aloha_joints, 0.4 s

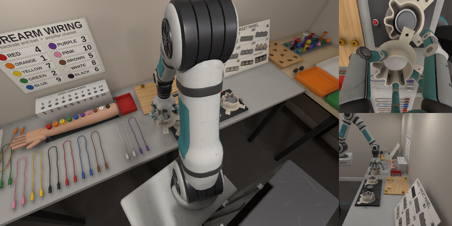R joints 22 15 131 1 35 -138, 421 -142 116, 0 2 -100, -43 90 2, 73, tips 0 -44 146, 89 -29 145, 26 37 146, -26 37 146, -89 -29 146. Torso joints 679. Base. Head -37 54. Camera 0 142 816, 47 -36 -80, -60 -80 0
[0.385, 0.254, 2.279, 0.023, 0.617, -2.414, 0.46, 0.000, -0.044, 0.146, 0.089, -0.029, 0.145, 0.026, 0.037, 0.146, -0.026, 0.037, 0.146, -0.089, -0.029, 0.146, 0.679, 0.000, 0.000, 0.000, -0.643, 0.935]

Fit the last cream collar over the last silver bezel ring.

[0.636, 0.297, 2.214, 0.004, 0.638, -2.478, 0.37, 0.000, -0.017, 0.136, 0.090, -0.029, 0.145, 0.010, 0.017, 0.138, -0.011, 0.017, 0.138, -0.089, -0.029, 0.145, 0.679, 0.000, 0.000, 0.000, -0.640, 0.933]
